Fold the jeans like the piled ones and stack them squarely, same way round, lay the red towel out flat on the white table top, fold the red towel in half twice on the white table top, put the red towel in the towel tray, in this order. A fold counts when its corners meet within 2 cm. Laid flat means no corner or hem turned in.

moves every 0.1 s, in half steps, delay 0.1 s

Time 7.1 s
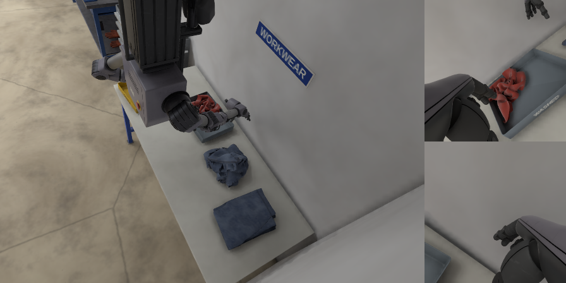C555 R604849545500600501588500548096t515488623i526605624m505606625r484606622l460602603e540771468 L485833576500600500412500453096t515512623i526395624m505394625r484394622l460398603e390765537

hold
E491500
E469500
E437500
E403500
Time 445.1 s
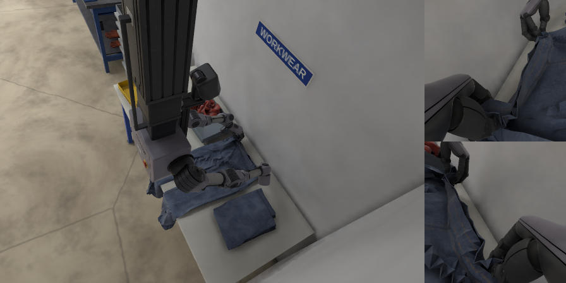C555 R648895470508597525533474591000t510544623i521550626m505558624r489549622l471550609e575814409 L612895534524597494406525524000t512450622i522437625m505436626r488442622l469441609e521814506

Lt503541503i502476501m500480500r498476500l495476500
L500502500t502541502i502475500l497485499
Lt500524499i501488499m500488499r499489499l498490498
Lt500509499r499494499
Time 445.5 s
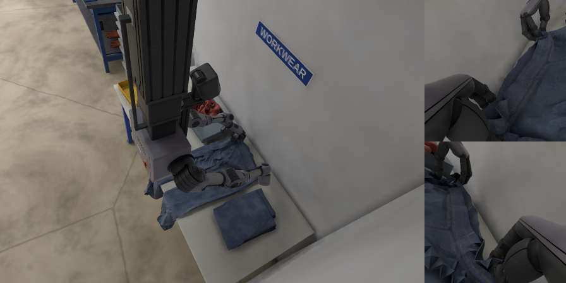C555 R648895470508597525533474591000t510544623i521550626m505558624r489549622l471550609e575814409 L612895534524597494406525524060t516490625i524413626m505417626r486417623l464416611e521814506

hold
Lm500499500
hold
hold
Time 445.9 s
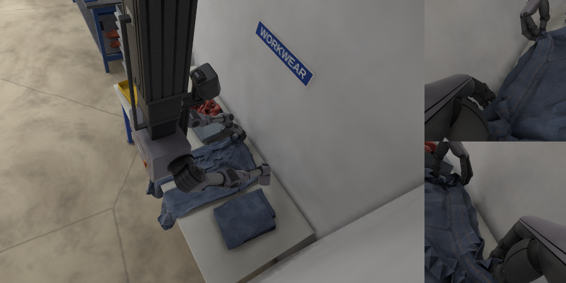C555 R648895470508597525533474591000t510544623i521550626m505558624r489549622l471550609e575814409 L612895534525597494406525524067t515494624i524412625m505412625r486412622l463412609e521814506

hold
hold
hold
hold
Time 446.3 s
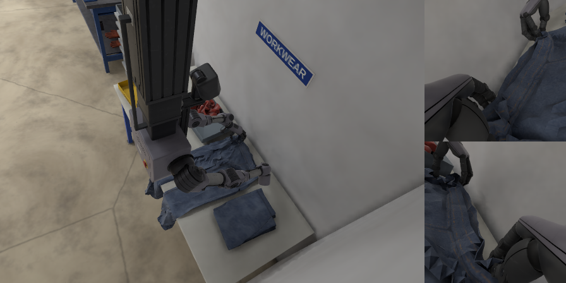C555 R648895470508597525533474591000t510544623i521550626m505558624r489549622l471550609e575814409 L612895534524597494406525524067t515494624i524412625m505412625r486412622l463412609e521814506

hold
hold
hold
hold
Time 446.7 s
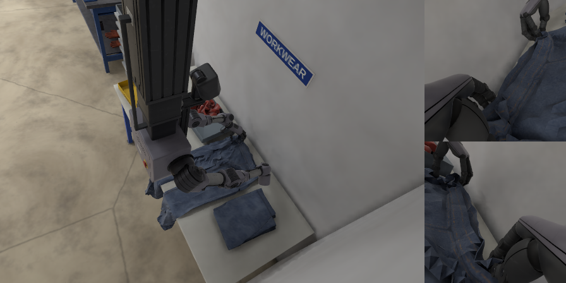C555 R648895470508597525533474591000t510544623i521550626m505558624r489549622l471550609e575814409 L612895534524597494406525524067t515494624i524412625m505412625r486412622l463412609e521814506

hold
hold
L497480501501500503500
L491460500502500505500
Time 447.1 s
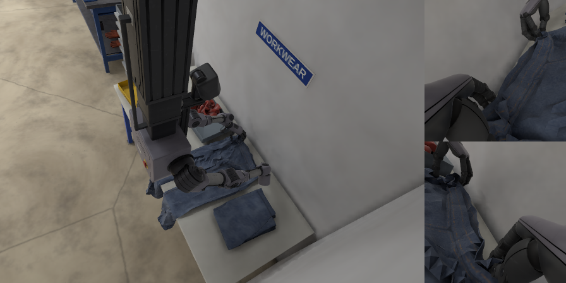C555 R648895470508597525533474591000t510544623i521550626m505558624r489549622l471550609e575814409 L612895534524597494406525524067t515494624i524412625m505412625r486412622l463412609e521814506

L486450497501500507500
L483452497501500507500
L481452501502504505500
L479454500502508505500
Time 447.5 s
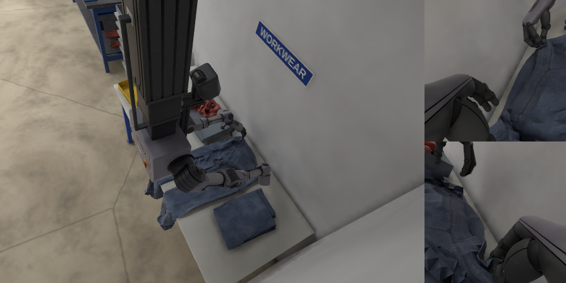C555 R648895470508597525533474591000t510544623i521550626m505558624r489549622l471550609e575814409 L609884534519598495405520525067t515494624i524412625m505412625r486412622l463412609e513824500

L478456502502510505500
L478456502502508505500
L478454502500508504500
L478454499500510504500
